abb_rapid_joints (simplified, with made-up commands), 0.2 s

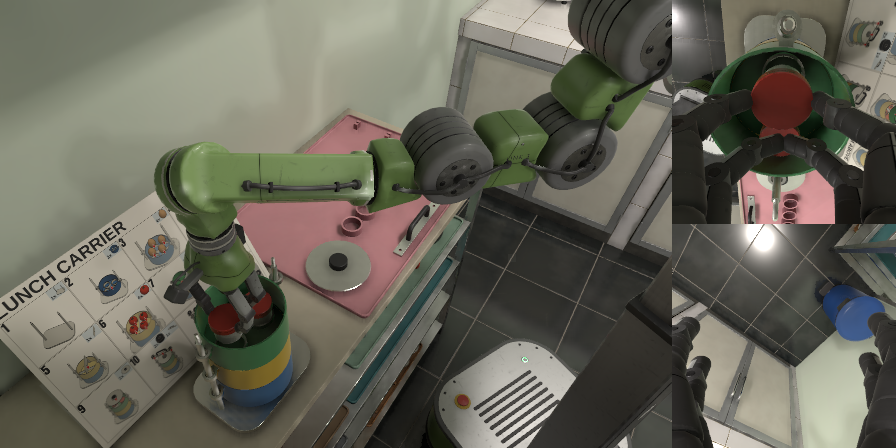R joints 32 -24 77 58 124 143 27, 409 -397 201, 0 0 -100, 42 91 0, 126, tips 18 -74 147, 18 74 147, -18 74 147, -18 -74 147. L joints 73 13 67 21 135 127 -92, 235 691 224, 0 0 -100, 90 44 0, 42, tips 18 27 147, 18 -31 147, -18 -5 140, -18 6 140. Torso joints 840. Base. Camera -222 790 859, 59 -37 -72, -53 -85 0
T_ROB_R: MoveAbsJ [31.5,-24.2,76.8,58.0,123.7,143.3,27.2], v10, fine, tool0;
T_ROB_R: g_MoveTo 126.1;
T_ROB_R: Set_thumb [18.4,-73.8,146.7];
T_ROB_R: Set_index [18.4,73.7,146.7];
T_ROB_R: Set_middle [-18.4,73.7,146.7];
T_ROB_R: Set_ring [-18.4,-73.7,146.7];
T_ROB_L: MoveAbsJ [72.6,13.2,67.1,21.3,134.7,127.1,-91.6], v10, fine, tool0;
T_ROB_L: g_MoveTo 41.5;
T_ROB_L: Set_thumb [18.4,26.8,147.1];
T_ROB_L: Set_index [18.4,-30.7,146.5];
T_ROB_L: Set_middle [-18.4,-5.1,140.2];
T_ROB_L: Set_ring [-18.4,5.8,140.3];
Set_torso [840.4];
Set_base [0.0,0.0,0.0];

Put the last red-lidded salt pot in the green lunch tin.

T_ROB_R: Set_index [18.4,73.6,146.7];
T_ROB_R: Set_middle [-18.4,73.6,146.7];
T_ROB_R: Set_ring [-18.4,-73.6,146.7];
T_ROB_L: MoveAbsJ [72.6,12.9,64.6,22.6,136.3,124.4,-89.9], v100, fine, tool0;
T_ROB_L: g_MoveTo 26.3;
T_ROB_L: Set_thumb [18.4,1.6,138.4];
T_ROB_L: Set_index [18.4,7.2,132.4];
T_ROB_L: Set_middle [-18.4,7.0,132.8];
T_ROB_L: Set_ring [-18.4,-7.6,133.4];
Set_base [-0.2,0.0,0.0];
